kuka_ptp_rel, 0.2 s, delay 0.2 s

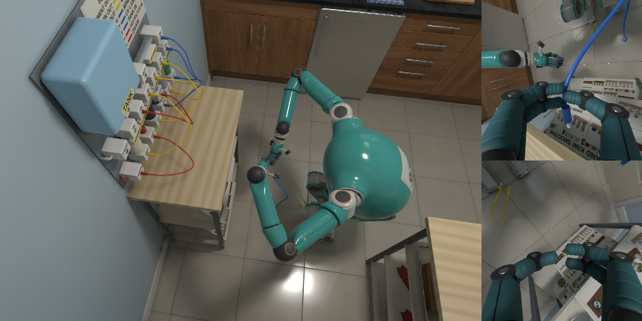R joints 109 79 -95 134 65 -41 29, 417 -105 566, 10 44 -89, 50 75 43, 10, tips 0 -14 129, 12 13 130, -12 12 130. L joints 116 78 -49 112 -56 80 145, 465 92 851, -12 -56 -82, 17 80 -57, 0, tips 0 11 130, 12 -4 131, -12 -5 131. Torso joints 202. Base. Camera 475 748 2109, 7 -48 -88, -99 -15 0

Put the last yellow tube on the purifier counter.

R: PTP_REL {A1 -4.90, A2 -1.29, A3 -0.07, A4 -0.73, A5 -6.63, A6 -2.01, A7 6.11}
R: GRIP(18.4)
R: SET_thumb({thumb_x 0.0, thumb_y -1.2, thumb_z -0.1})
R: SET_index({index_x 0.0, index_y 1.1, index_z -0.1})
R: SET_middle({middle_x 0.0, middle_y 1.4, middle_z 0.0})
L: PTP_REL {A1 -0.05, A2 0.00, A3 -0.01, A4 0.00, A5 -0.02, A6 -0.03, A7 -0.04}
